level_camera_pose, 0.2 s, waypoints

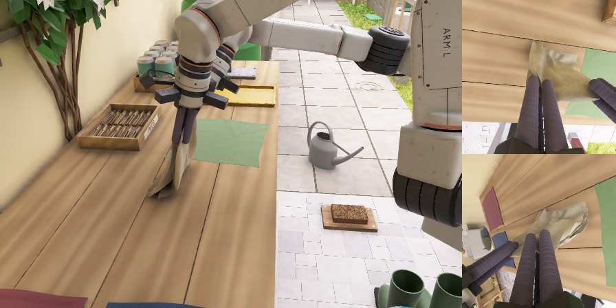R -112 394 831, -50 75 -44, -36 29 89, 9. L -115 398 739, -26 96 9, -23 -15 96, 9. Camera 1417, -1 51 86, 100 1 0
R472599458450575456464529589009 L471600435474596509477485596009

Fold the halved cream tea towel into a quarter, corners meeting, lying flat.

R479603458446572456463527589004 L478603435475597509477485596005
